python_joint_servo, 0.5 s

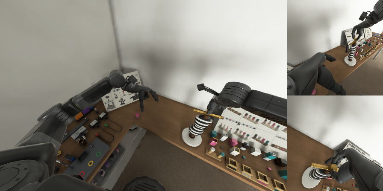R joints 94 51 -95 113 54 -85 89, 496 -240 1082, 1 0 -100, 91 -42 1, 19, tips 13 29 124, 24 61 125, 7 64 125, -10 43 56, -22 41 51. L joints 55 45 -46 110 84 -67 31, 434 84 1106, -28 -47 -84, -86 52 0, 96, tips 15 12 123, 23 -101 126, 6 -106 125, -10 -40 66, -21 -39 60. Torso joints 394. Base. Head 15 42. Camera 72 22 1494, 72 20 -66, 26 -97 0
right.servo_j([1.642, 0.897, -1.654, 1.970, 0.947, -1.489, 1.545])
right.gripper.move(0.019)
right.move_thumb(0.013, 0.029, 0.124)
right.move_index(0.024, 0.061, 0.125)
right.move_middle(0.007, 0.064, 0.125)
right.move_ring(-0.010, 0.043, 0.056)
right.move_little(-0.022, 0.041, 0.051)
left.servo_j([0.954, 0.789, -0.797, 1.918, 1.471, -1.171, 0.550])
left.gripper.move(0.096)
left.move_thumb(0.015, 0.012, 0.123)
left.move_index(0.023, -0.101, 0.126)
left.move_middle(0.006, -0.106, 0.125)
left.move_ring(-0.010, -0.040, 0.066)
left.move_little(-0.021, -0.039, 0.060)
torso.move(0.394)
base.move(0.000, 0.000, 0.000)
head.move(0.264, 0.724)

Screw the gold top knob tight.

right.servo_j([1.644, 0.904, -1.651, 1.975, 0.956, -1.483, 1.523])
right.gripper.move(0.025)
right.move_thumb(0.013, 0.025, 0.124)
right.move_index(0.025, 0.065, 0.126)
right.move_middle(0.006, 0.068, 0.125)
right.move_ring(-0.010, 0.042, 0.056)
right.move_little(-0.021, 0.041, 0.051)
left.servo_j([0.765, 1.104, -0.685, 2.081, 1.576, -1.084, 0.422])
left.gripper.move(0.059)
left.move_thumb(0.015, -0.013, 0.124)
left.move_index(0.024, -0.083, 0.125)
left.move_middle(0.006, -0.082, 0.125)
head.move(0.266, 0.724)
